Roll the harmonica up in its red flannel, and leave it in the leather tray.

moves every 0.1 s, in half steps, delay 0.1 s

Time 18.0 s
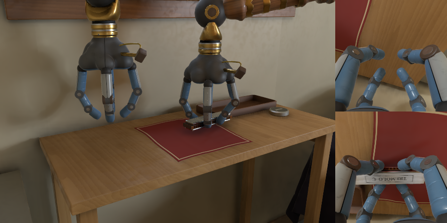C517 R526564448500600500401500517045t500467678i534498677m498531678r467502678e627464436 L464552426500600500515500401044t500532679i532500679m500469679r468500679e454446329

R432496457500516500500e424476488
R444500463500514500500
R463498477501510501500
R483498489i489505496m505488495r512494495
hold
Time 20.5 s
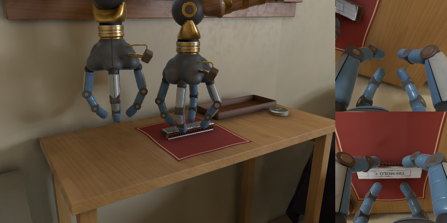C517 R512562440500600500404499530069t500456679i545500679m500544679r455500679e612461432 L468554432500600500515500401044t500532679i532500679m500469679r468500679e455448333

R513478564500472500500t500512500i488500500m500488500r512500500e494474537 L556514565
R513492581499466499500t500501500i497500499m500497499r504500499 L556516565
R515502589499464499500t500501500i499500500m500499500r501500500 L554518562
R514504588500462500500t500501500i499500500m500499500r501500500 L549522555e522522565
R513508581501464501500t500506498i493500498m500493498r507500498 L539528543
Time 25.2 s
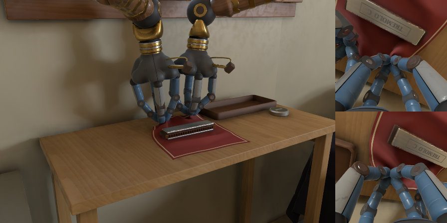C517 R515562462488599494402488486004t500486675i510499672m500510673r489500673e618457442 L494563450511599507516505401003t500511680i513499681m499488680r492500678e470465347

R511478480 L511478480e490490490
R509488489 L509488489
Lt500483490i473501483m501526484r520500487
R501500499 Lt500487493i479501488m501519489r514500492
Lt500491495i484501491m501514492r509500495
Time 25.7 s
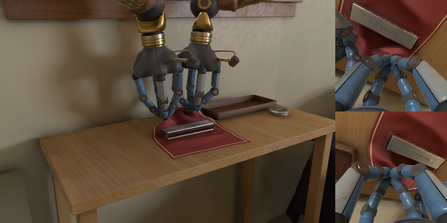C517 R517559459489599494402488486004t500486675i510499672m500510673r489500673e623458442 L496559447511599506516505401003t500511680i513499681m499488681r492500678e469463343

hold
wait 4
R501498499
hold
hold
R509498486 L509498486
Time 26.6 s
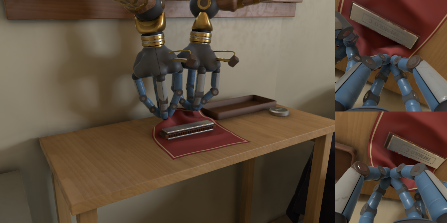C517 R517559459488599494402488486004t500486675i510499672m500510673r489500674e623458442 L496559447511599506516504401004t500511680i514499682m499488681r491500679e469463343

R514498472 L516498473
R520498463 L520498463t500489494i482501490m501516491r511500493
R523498458 L524498459t500488494i480501489m502518490r513500492
R524502456 L526502458t500486492i478501487m502520488r515500490
R523506458 L524508459t500485491i476501485m501522486r517500489e499494479
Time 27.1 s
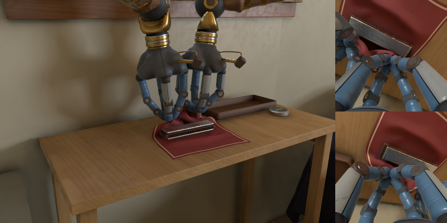C517 R520559452488599494402487486004t500486675i510499672m500510673r489500674e628462440 L500559440511599507516505401003t500511680i514499681m499488681r491500678e469462337

R520508463 L520510466t500487492i478501487m501520488r515500491
R517510472 L516508473t500486492i477501487m501521488r516500491
R513508487496498493500t500501499i498501499m500497498r503500497 L507506482492500500500t500494495i487501491m502512492r507500494
R510502499493498487500t500491503i511501504m500511503r490500503 L497500492483500500500t500511500i505501496m502493498r490500499
R508498503492500483500t500484504i520501506m500521505r481500505 L493498496479502501500t500520499i519501499m502477502r480500500
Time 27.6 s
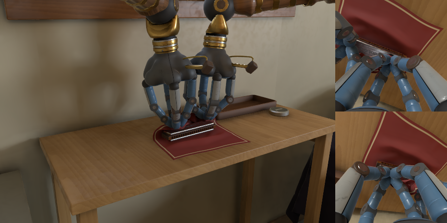C517 R525561444490599493402489486005t500486675i511499673m500510673r489500674e633466436 L504561432511599505516503401004t500511680i514499681m498488680r491500678e470461332

R507496504490500482500t500484503i519501505m500520505r481500505 L492496494479502501500t500519500i519500499m501479500r479500502
R508494503489498483500t500491502 L489494491479500499500m500486500r485500502
R511492503487498484500 L484492487480500497500i505500500
R513492501486498489500 L479492484482502496500m500499500
R511490500486500491500 L477490483484502496500e484492524
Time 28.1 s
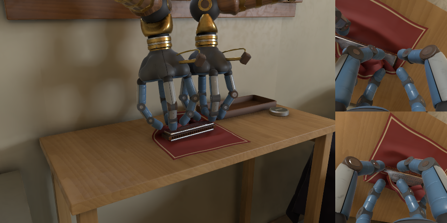C517 R527560445505598482401503486044t500468679i531500678m500531679r468500679e622460439 L501560429513598486515485402045t500532679i532500679m500468679r469500679e469462341

R511494492 L489494480490500496500m500501500e487492510
R511496483 L503498480
R517498475e513506499 L516498473
R520498466e517508497 L518498468
R521500462 L523500463
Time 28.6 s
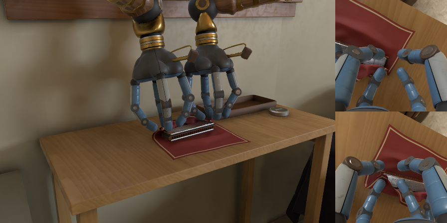C517 R530559442509597476401505485044t500468679i532500679m500532679r468500679e623460440 L499559424516596479514477404045t500532679i532500679m500468679r469500679e467461341

R523502460 L521502462
R521506465 L518506465
R518508470 L517508469
R513502479 L514500477
R511496483 L511494483501500501500
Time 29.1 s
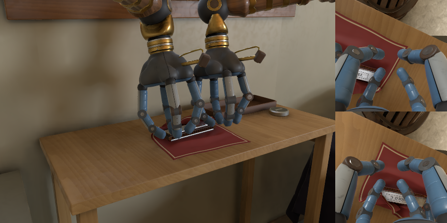C517 R536560433509597476401505485044t500468679i532500679m500532679r468500679e630465436 L504561415516597479514477404044t500532679i532500679m500468679r469500679e468460333

R516496479508500503500 L514494480507500507500
R521498470518498507500 L521498476516500513500
R524506470527498510500 L526504475523500517500e499486453
R521512473530500510500 L523510477525502517500
R514510480523500509500 L517510486520502514500
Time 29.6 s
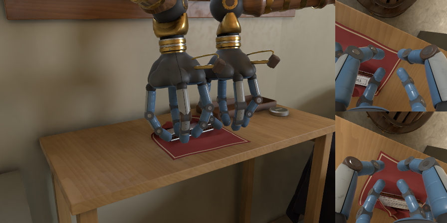C517 R540561427503600491401502485044t500468679i532500679m500532679r468500679e642472430 L508561409505600492515491402044t500532679i532500679m500468679r468500679e468457322

R509506489514500506500e516506493 L510506490511500509500
L506502497506500503500
R503502500 L503500500
hold
hold
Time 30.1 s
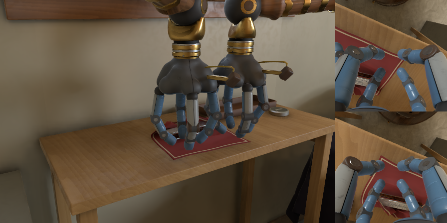C517 R541563425500600500401500486044t500468679i532500679m500532679r468500679e644473429 L510562408500600500515500401044t500532679i532500679m500468679r468500679e469457319

hold
hold
R494484511500504500500t500507499i495500500m500494500r506500500 L497488511500504500500t500494500i494500500m500506500r505500500
R484472530500508500500t500512499i489500500m500489500r511500500 L489478528500508500500t500488500i489500500m500512500r511500500
R470470558500508500500t500513500i488500500m500488500r512500500 L477474557500508500500t500487500i488500500m500513500r512500500e487504544
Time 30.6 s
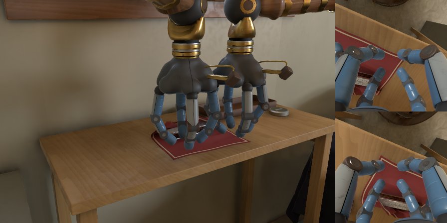C517 R541562426500600500401500487041t500470679i531500679m500531679r469500679e644472429 L510562409500600500514500401042t500531679i531500679m500470679r469500679e468457320

R456478578500508500500t500510500i488500500m500489500r512500500 L466478579500508500500t500494499i494500499m500506499r507500499e490512561
R449490588t500504498i494500497m500493497r507500497 L462484595t500495497i492500496m500508496r508500496e497518571
R452502579t500502500i498500500m500497500r503500500 L460494596t500497500i497500500m500503500r502500500e503522574
R472514548t500502499i497500498m500496498r504500498 L467504586t500497501i497500501m500503501r503500501e508520568
R493522516t500508497i489500495m500489495r511500495 L473512569e510518558
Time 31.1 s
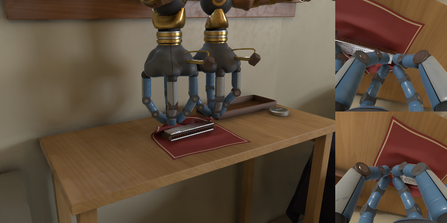C517 R529558446501600499400501492013t500484678i517500678m500517678r483500678e630464438 L500557430501600499508499400014t500517678i518500677m500483678r483500677e467460335

R503520500t500499500i500501500m500499500r501500500 L483514540t500496498i493500497m500508497r507500497
R504514493t500503498i496500498m500495497r505500497 L497514514t500499500i499500500m500501500r501500500
R503506497t500497502i503500503m500504502r496500502 L500512503t500501501
Rt500500501i500500501m500500501r500501500 L499512501t500502501m500497501
Rt500503498i496500497m500495497r505501497 L496516504
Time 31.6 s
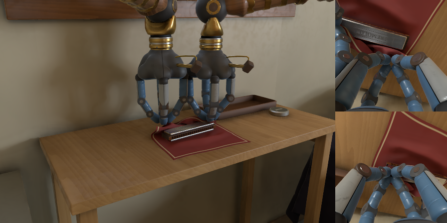C517 R528562448500600500400500492006t500486677i513500677m500512676r487499677e628464438 L496561441501600500508500400009t500515679i515500678m500486678r485500678e469463344

Rt500508496i490500494m500489494r511500494 L496522507
Rt500505498i494500497m500493497r507500497 L496524510
Ri495500498 L494522514
Rt500502499i496500498m500495498r505500498 L490516518
Ri498500499m500497498r503500499 L487510521
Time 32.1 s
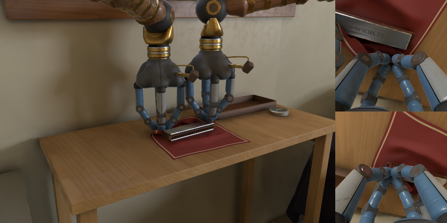C517 R528562448500600500400500492003t500488677i512500676m500511677r489500676e628464438 L494567443501600500509500400012t500516679i516500679m500485679r484500679e471465347

Rt500501500i499500500m500499500r502500500 L484506524
Rt500500501i500501500r501500500 L484502527e497498531
Ri501500500m499500500r500501500 L486502528
Ri500500501 L484502530
L482500530501500501500
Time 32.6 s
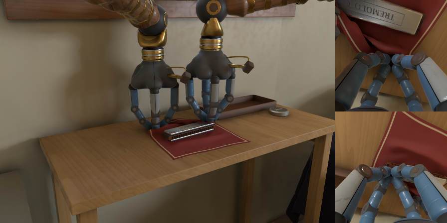C517 R528562448500600500400500492006t500487679i513500677m500512678r488500678e628464438 L490569450501600499508499400011t500515678i516500679m500485679r485500678e471465354

L484502527t500501501
Ri500501500m500499500 L489502520r499499501
Rr500500501 L494500511
Rt500497500i502500501m500503501r497500501 L497498506
L499492501t500504501i503500500m500497500r496499501
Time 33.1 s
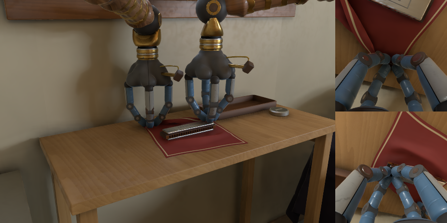C517 R528562448500600500400500492006t500487679i514500678m500513678r487500678e628464438 L486569457500600499508499400011t500515679i516500679m500485679r485500679e471465360

L501480499t500511500i508500500m500491500r489500500
Ri501500500 L503470497t500515500i515499500m500486501r486500500
L506462497i514500500m500486500r487501499
R503500497 L507460499t500506500i509500500m500491500r492500500
L506468497
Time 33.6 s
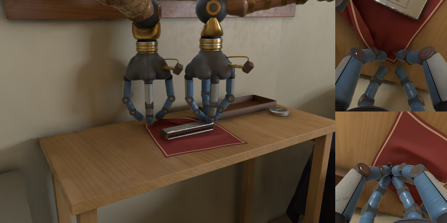C517 R528562448500600500400500492012t500484679i515500679m500515679r485500679e628464438 L486563457500600500509500400038t500530679i528500678m500472679r472500679e469464358

L503480497
hold
Rr499499500 L501496499
hold
hold
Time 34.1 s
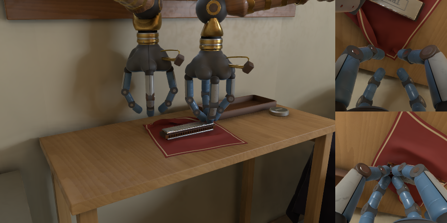C517 R528563448500600500400500492011t500484679i516500679m500515679r485500678e628464437 L487559457500600500508500400044t500532679i532500678m500468679r468500679e468463357

R504500499500500503500r499500501 L507504501
R504500499499500504500m500501501 L513512501
R503500500497500506500m500502501r499500501 L521522504
R503502500497500506500 L524532507e528520514
R503504497497500506500r498500501 L518536504e541528507
R503504497497500506500 L510532501e533522504
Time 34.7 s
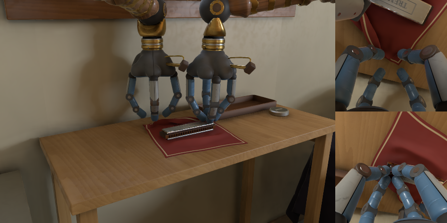C517 R528563449496600498400496492012t500484679i516500679m500516679r485500679e631465437 L490564458500600500509500400044t500532679i532500678m500468679r468500679e472465359

L504522499
L501514499t500497500i498500500m500502500r502500500
Rr497499501 L503506497t500494500i496500500m500504500r505500500
Rt500499501 L504504496501500499500t500493500i494500501m500507500r507500500
Rm501501500r496499502 L504504496i490500501m500506500r504500500
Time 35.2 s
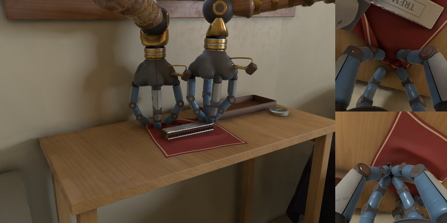C517 R528563448494600497401494492012t500485678i516500679m500516679r485500678e632465437 L491569458500600500508500400039t500529679i530500678m500470679r470500679e476468360

L504504496501500499500t500495500i489500500m500506500r506500500
L506504494501500499500t500495500i502500500m500505500
Rt500499501m500499500 L504504493503500497500t500495500m500505500r504500500
L506504494t500495500m500505500r504501500
L509504494501500496500t500496501m500505500r503501501
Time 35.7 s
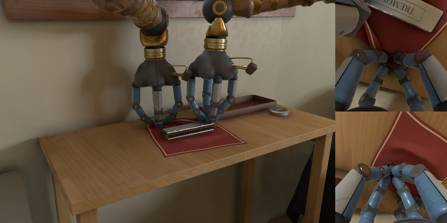C517 R528563448494600497401494492012t500485678i516500679m500517679r485500678e632465437 L492569458503600501509501400021t500519678i524500678m500478679r479499678e476469357

Rt500498502 L509504494t500496501m500505500r503501501
Rr496500503 L509504494t500496501m500506500r503501501
Rt500497502 L509504494503500497500t500495500m500506500r503501501
Rt500497501r496500502 L509504494t500495500m500506499r504501500
Rt500496501 L507506496500500497500t500495500m500507499r499501500
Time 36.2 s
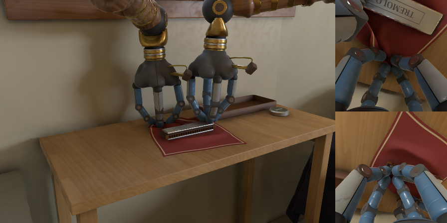C517 R528562448494600497401494492010t500486679i516500679m500516679r485500679e632465437 L493569457505600503509502400006t500511679i528500679m500486680r484499679e477469356

Lt500499499m499507499r499502500
Rr495501502 Lm499508500
L506506497501500499500m500509500
L503500492501500496500t500498499i499500500m500508499r501501499
Rr494500503 L500496486503500492500t500491496i491500496m501511492r510501495
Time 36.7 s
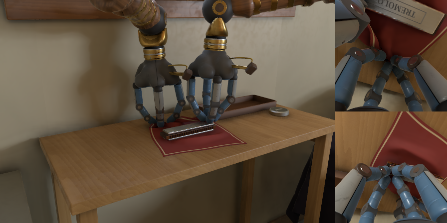C517 R528563448494600497401494492011t500485678i516500679m500516679r485500678e632465437 L494568457506600504509503400000t500512680i528500679m499492682r483499679e477469355

Rt500496502 L494486483507500484500t500486492i483500492m501518485r518501490
L492474480509500480500t500482489i480500489m501524481r523501486
L490466476509500477500i487500493m500523483
L493466473509500477500i493500496
L497470475507500482500r521502487
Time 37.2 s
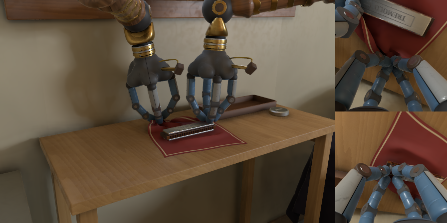C517 R528563448494600497401494492012t500484679i516500679m500516679r484500679e632465437 L492564452520597510510508401000t500510679i513500672m500494679r485498678e475468345

L501476479504502487500
L503486489
L501494496501500499500
hold
hold
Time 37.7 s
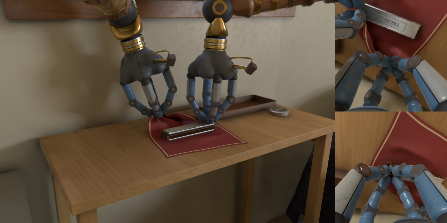C517 R528563448494600497401494492012t500484679i516500679m500516679r484500679e632465437 L492559448529595514510511401000t500510679i513501672m500494679r486498678e474466337

hold
hold
L500500497
hold
hold
Rt500498502
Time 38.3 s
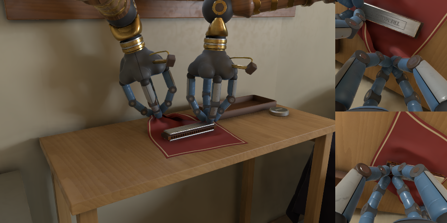C517 R528562448494600497401494492012t500484679i516500679m500516679r484500679e632465437 L492559448529595514510511401000t500510679i513501672m500494679r486498678e474466337

hold
Rt500498501
hold
hold
Rr496500502
